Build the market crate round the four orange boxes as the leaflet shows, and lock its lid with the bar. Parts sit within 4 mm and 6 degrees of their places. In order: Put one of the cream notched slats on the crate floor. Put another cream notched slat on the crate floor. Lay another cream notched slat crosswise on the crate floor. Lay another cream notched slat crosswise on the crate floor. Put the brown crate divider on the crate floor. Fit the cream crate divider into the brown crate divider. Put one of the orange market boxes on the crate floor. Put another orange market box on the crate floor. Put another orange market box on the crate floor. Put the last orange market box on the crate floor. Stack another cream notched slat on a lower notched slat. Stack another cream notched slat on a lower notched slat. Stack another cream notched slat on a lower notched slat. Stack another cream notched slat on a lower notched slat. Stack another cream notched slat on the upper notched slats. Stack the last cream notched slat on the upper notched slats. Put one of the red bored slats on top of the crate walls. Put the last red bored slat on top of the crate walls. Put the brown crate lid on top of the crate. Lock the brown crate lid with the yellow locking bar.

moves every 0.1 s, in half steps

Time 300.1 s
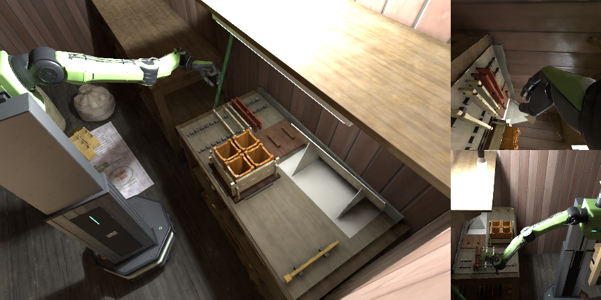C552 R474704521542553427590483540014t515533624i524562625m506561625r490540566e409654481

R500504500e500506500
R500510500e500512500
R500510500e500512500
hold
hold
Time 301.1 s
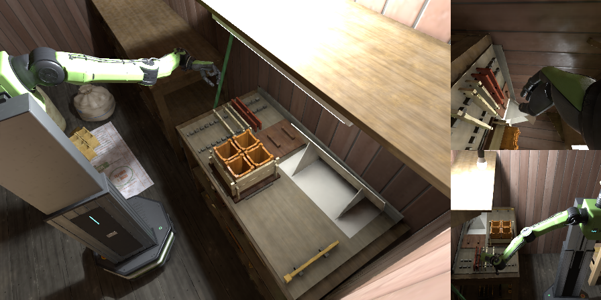C552 R474704521542553427590483540014t515533624i524562625m506561625r490540566e409654481

hold
hold
hold
R494526492500498503500
R490554483497496507500
R487580472497492510500
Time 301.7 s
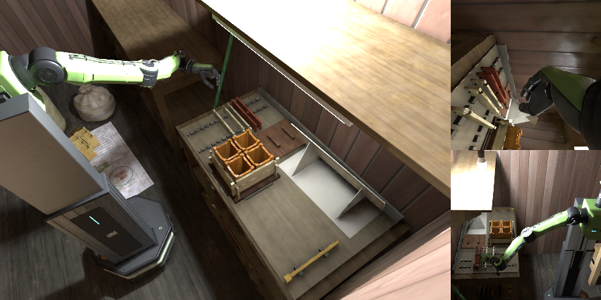C552 R473710519542554427590486541014t515533624i524562625m506561625r490540566e408656480

R486590471498490511500
R485594469499490513500
R487588472501492514500
R489574478502492513500
R491558484503494510500
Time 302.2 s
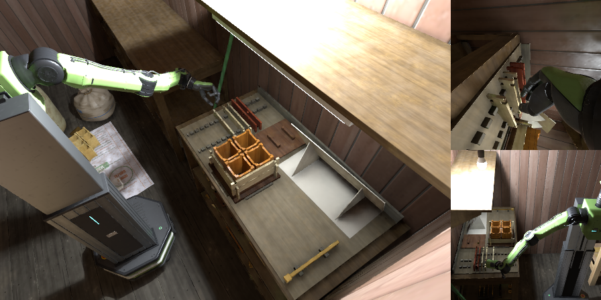C552 R469732512542558430587496548014t515533624i524562625m506561625r490540566e404665475

R494534492
hold
hold
hold
R500500500500500500500
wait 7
R498500501
hold
hold
hold
R498502501500498500500
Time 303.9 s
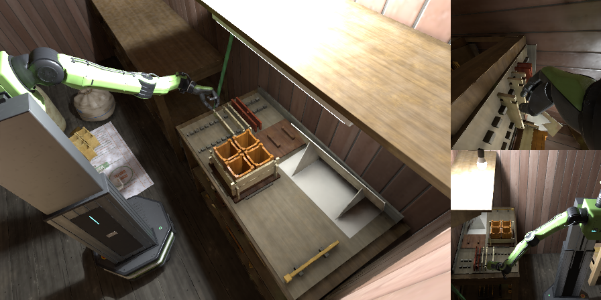C552 R469736511541560431587497550014t515533624i524562625m506561625r490540566e403667475

R497504502503498500500
R497512502504498502500
R498522501504498505500
R500526500503498508500
R500528500505498506500
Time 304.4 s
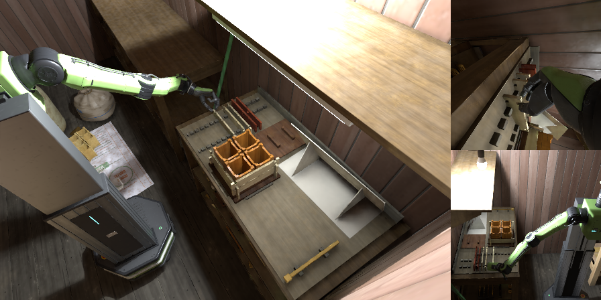C552 R468740512540563433586499551014t515533624i524562625m506561625r490540566e402668475

R501526502505498506500
R500526500505498506500
R500522500505498506500
R500518500505500504500
R500510500504500502500
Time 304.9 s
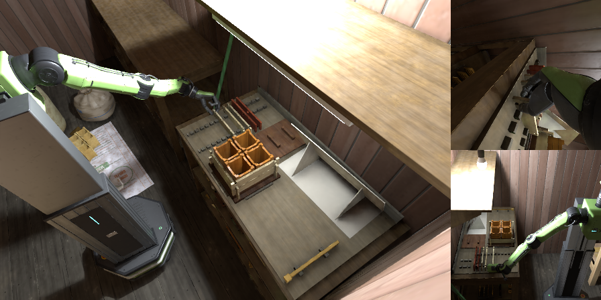C552 R468747512538568436585502552014t515533624i524562625m506561625r490540566e399669477

hold
hold
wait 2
Rt500505500i500496500m500495500
hold
Rt500505500i500496500m500495500
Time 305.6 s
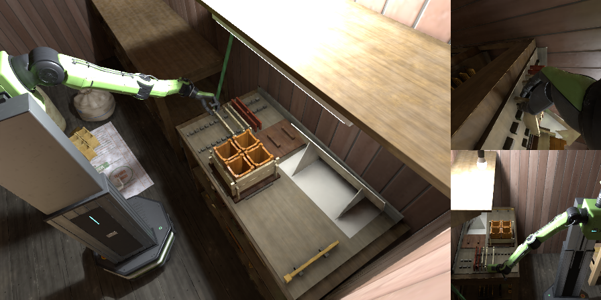C552 R468747512537568437585502552008t515536625i524559625m506558626r490540566e399669477

Rt499500500i500496500m500499500
Ri500497500
Rt501513496i499496498m500494497r500500499
Rt503525490i498492496m499489494r500500497
Rt504532485i497487494m499485492
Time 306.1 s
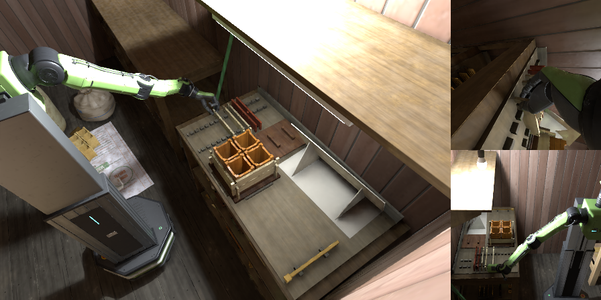C552 R468747512537568437585502552004t515538624i524557625m507557625r490540565e399669478

Rr500500497
Rr500500497
Rr500500497
Rm497485492r500500497
hold
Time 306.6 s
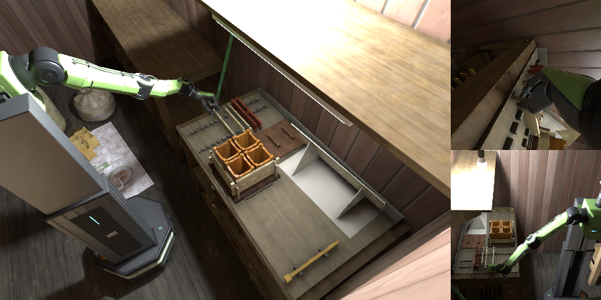C552 R468747512537568437585502552003t516539624i524557625m509556625r490540560e399669477

Rr500498498
Rm496487493
hold
hold
hold
Rt504528486
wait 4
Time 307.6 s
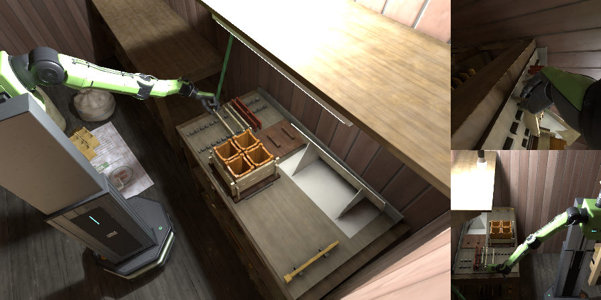C552 R468747512537568437585502552003t515539624i523557625m505557625r490538558e399669477

R500486500498500497500
R500474500495500494500
R498462501493500490500
R497456500493502487500
R497444500491502484500
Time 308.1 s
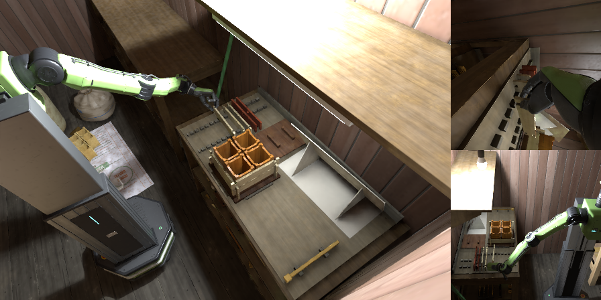C552 R468739512542562434585497552003t515539624i523557625m505557625r490538558e402668474

R496434501490500483500
R484428509493496483500
R467428516494492485500
R452432522495486486500
R443432527496482488500
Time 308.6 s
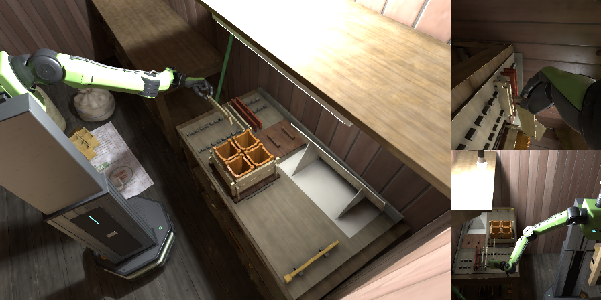C552 R461721516555552435580488559003t515539624i523557625m505557625r490538558e410661469

R436430527495478489500
R433428527495476489500
R436430521496476491500
R444434518496478491500
R455444513496482491500
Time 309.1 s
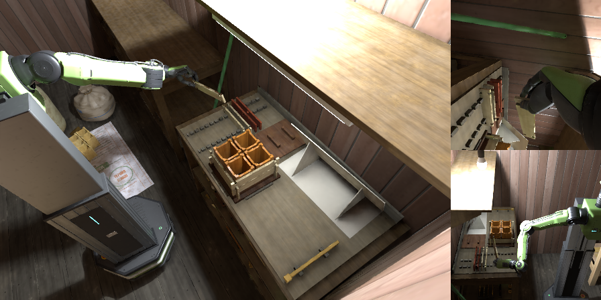C552 R446704523572545447564484575003t515539624i523557625m505557625r490538558e417651468

R467456509495486494500
R482476503
R494490502499498498500
hold
hold
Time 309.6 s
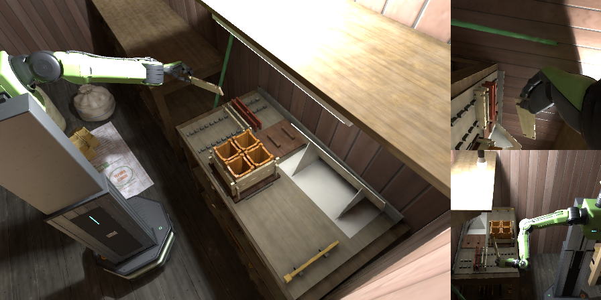C552 R443699524576542450560483578003t515539624i523557625m505557625r490538558e418647469

hold
hold
hold
B498500497
B490500488
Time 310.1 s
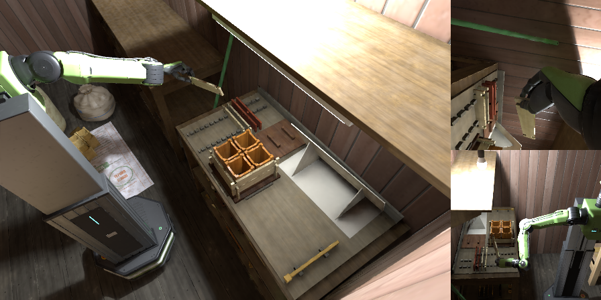C552 R444699523575542450561483578003t515539624i523557625m505557625r490538558e418647469

B480500475
R504500492 B468501460
R506498488 B459502447
R506498488 B451503437
B445503431
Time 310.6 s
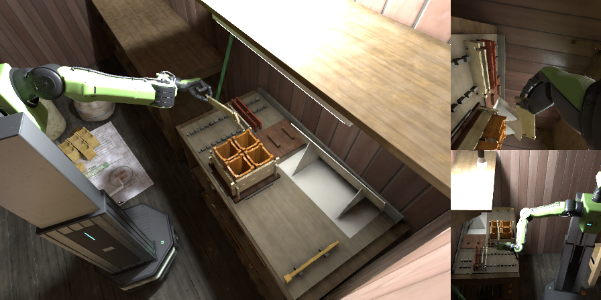C552 R470700481566542437574483566003t515539624i523557625m505557625r490538558e433647437

R498498497 B440504426
B438504422
B437505421
B440504424
B444504430
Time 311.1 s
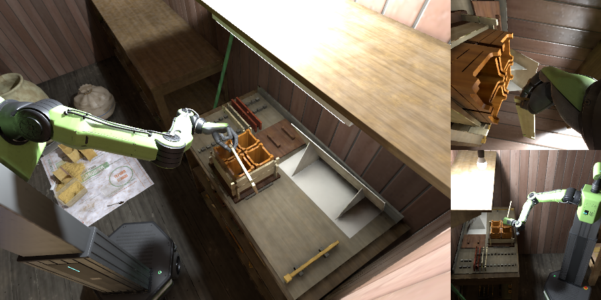C552 R495700405546542422589483543003t515539624i523557625m505557625r490538558e448647373

R497496502499500498500 B450503438
B458502447
B467502459
R497498507 B478501472
B488501487
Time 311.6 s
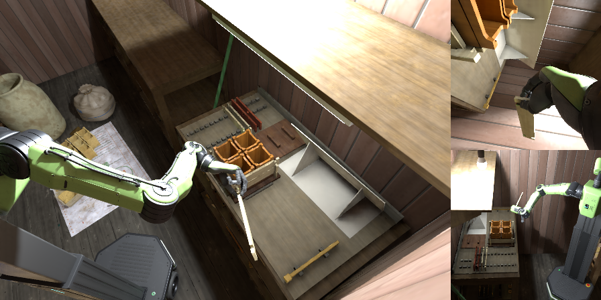C552 R499699360534542416594483529003t515539624i523557625m505557625r490538558e447647332

R498498511
hold
hold
hold
hold
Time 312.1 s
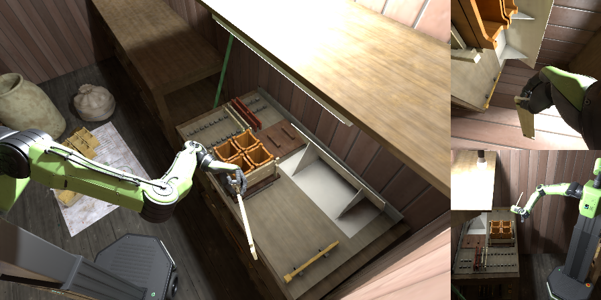C552 R499699361533542416594483529003t515539624i523557625m505557625r490538558e447647331

hold
hold
hold
R498496501
R499486498500500500500e500488500
